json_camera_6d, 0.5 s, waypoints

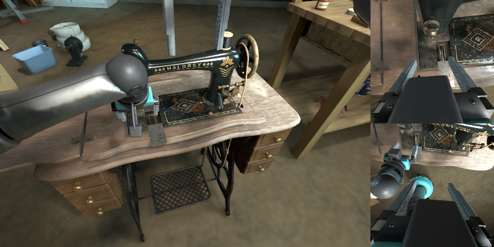R 19 -145 349, 0 70 71, 96 -19 19, 80. L -132 -26 544, -14 25 96, 96 -19 19, 80. Camera 429, 0 -70 -71
{"right": {"position": [0.019, -0.145, 0.349], "rotation": [-0.269, -0.686, 0.676, 0.963, -0.191, 0.189], "gripper": 0.080}, "left": {"position": [-0.132, -0.026, 0.544], "rotation": [-0.232, -0.949, 0.212, 0.963, -0.194, 0.185], "gripper": 0.080}}

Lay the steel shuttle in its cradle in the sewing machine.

{"right": {"position": [0.019, -0.145, 0.349], "rotation": [-0.269, -0.687, 0.675, 0.963, -0.192, 0.189], "gripper": 0.080}, "left": {"position": [-0.188, -0.018, 0.492], "rotation": [-0.232, -0.949, 0.215, 0.963, -0.193, 0.188], "gripper": 0.080}}
